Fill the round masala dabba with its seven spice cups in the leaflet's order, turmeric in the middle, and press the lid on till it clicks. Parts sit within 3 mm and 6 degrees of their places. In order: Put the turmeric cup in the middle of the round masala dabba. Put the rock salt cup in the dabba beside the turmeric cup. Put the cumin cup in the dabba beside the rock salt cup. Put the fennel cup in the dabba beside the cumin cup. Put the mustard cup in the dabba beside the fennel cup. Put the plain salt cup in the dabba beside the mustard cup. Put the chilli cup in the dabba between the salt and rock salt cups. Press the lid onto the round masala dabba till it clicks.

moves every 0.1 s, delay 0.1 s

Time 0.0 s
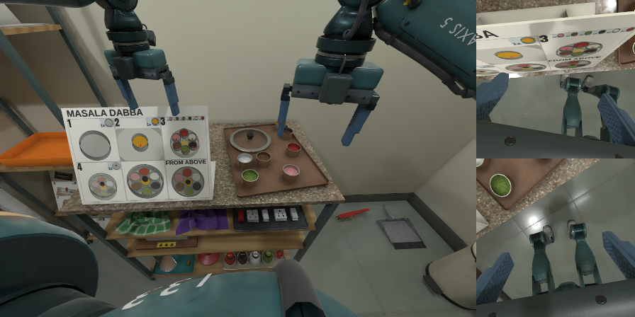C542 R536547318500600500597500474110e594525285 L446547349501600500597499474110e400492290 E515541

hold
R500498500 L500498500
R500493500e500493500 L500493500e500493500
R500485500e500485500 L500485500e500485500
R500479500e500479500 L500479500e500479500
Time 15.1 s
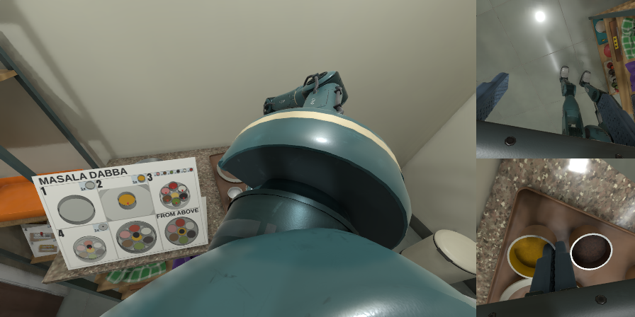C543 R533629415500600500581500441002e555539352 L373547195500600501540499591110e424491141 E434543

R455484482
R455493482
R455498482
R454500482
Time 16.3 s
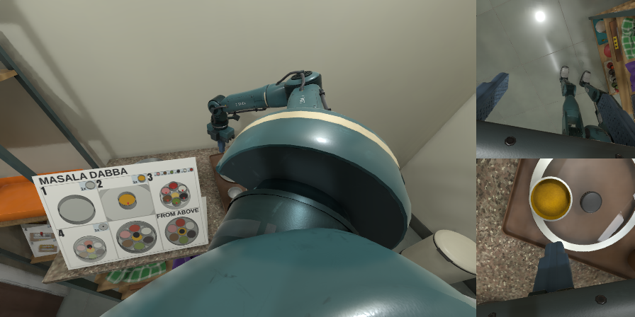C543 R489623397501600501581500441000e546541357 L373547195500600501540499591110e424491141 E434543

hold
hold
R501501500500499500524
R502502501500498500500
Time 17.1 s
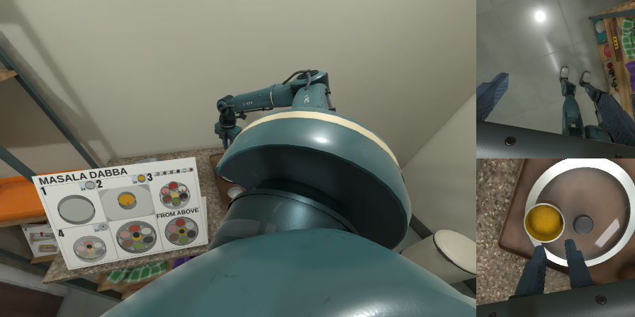C543 R491625398500600500586500449024e545541357 L373547195500600501540499591110e424491141 E434543

R512509508500483500500
R512509508500483500500
R510509507500485500500
R507509505500488500500
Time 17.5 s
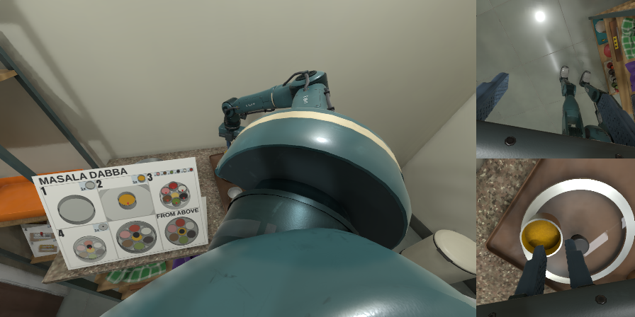C543 R495629402501600500596499471024e544542357 L373547195500600501540499591110e424491141 E434543

R505508504500492500500
R503508502500496500500
R501508501
R500508500
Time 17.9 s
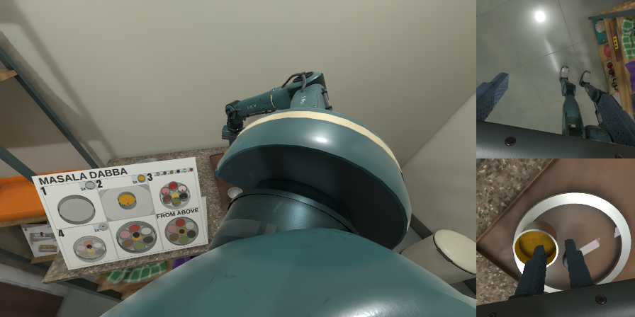C543 R497633403501600500598499481024e543543357 L373547195500600501540499591110e424491141 E434543

R500507500
R500507500
R500506500
R500504500
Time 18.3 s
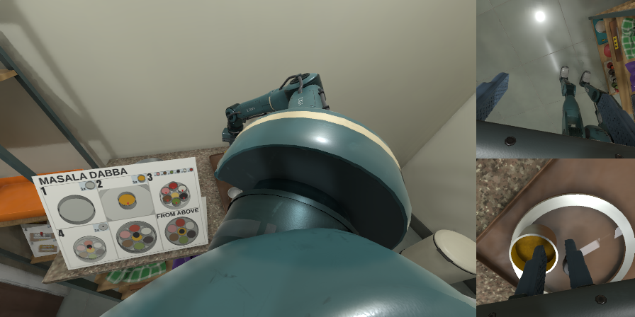C543 R497636403500600500598499481024e542544358 L373547195500600501540499591110e424491141 E434543

R500502500
hold
hold
R500500500501500500476
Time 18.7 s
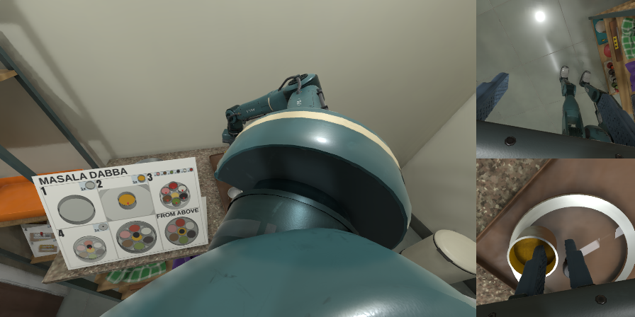C543 R497637403501600500598499481024e542544358 L373547195500600501540499591110e424491141 E434543

hold
R500500500500500500500
hold
hold
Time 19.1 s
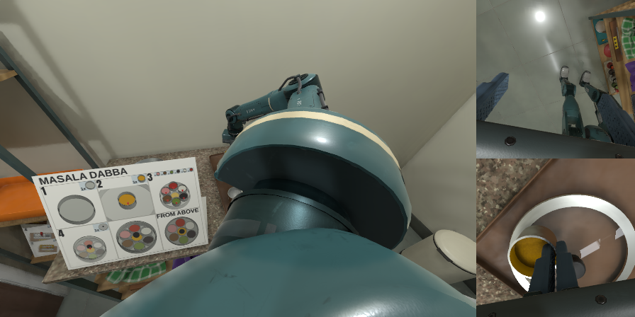C543 R497637403501600500598499481004e542544358 L373547195500600501540499591110e424491141 E434543

hold
R500499500
R500497500
R499493500
R497483499500501500500
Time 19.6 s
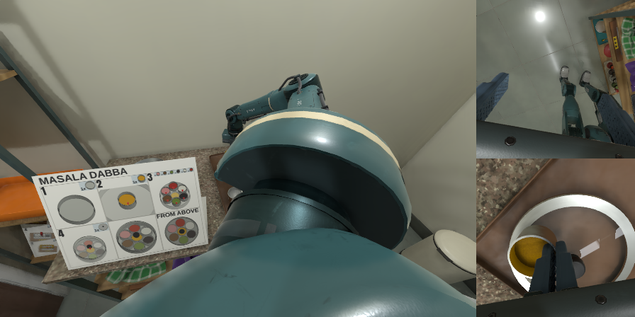C543 R497636403501600500598499481004e542543357 L373547195500600501540499591110e424491141 E434543

R492475496500502500500
R480472491500505500500
R467475485499508500500
R456484480499510500500
